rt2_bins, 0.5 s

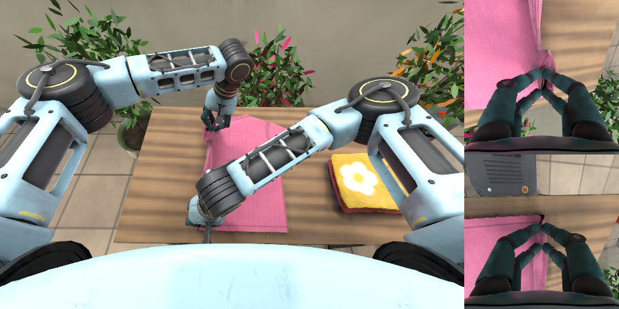R 216 82 56, 0 28 -96, 0 96 28, 0, tips 19 -9 132, 19 7 132, -19 7 132, -19 -8 132. L 496 58 113, 2 28 -96, 10 96 28, 0, tips 19 8 131, 19 -7 132, -19 -6 132, -19 7 132. Base. Head 0 60. Camera 120 2 568, 49 0 -87, 0 -100 0

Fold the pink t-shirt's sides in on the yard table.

0 127 116 117 150 128 128 255 128 128 128 128 128 128 128 128 128 128 128 128 128 94 98 149 125 89 255 128 128 128 128 128 128 128 128 128 128 128 128 128 128 128 128 128
